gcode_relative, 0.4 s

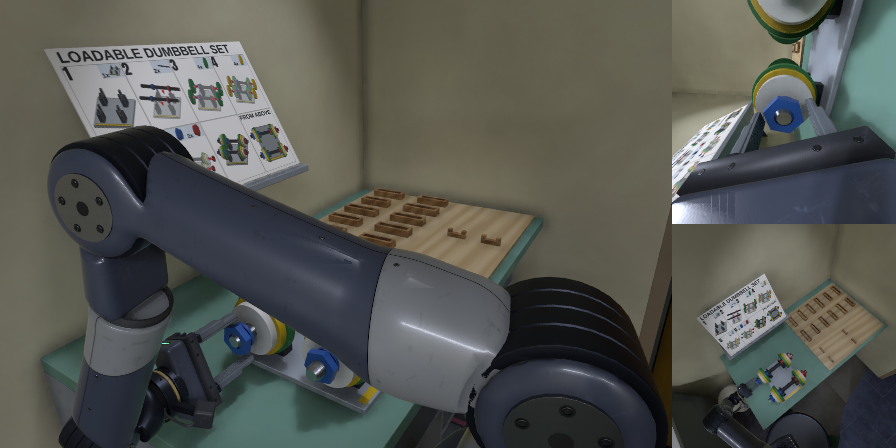R 515 -109 85, 0 -100 0, -34 0 -94, 61. Base. Camera 33 302 517, 53 -76 -37, -83 -56 -3

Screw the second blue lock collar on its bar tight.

G91 G1 X0.1 Y0.0 Z0.2 A0.0 B0.3 C0.0 S20.1
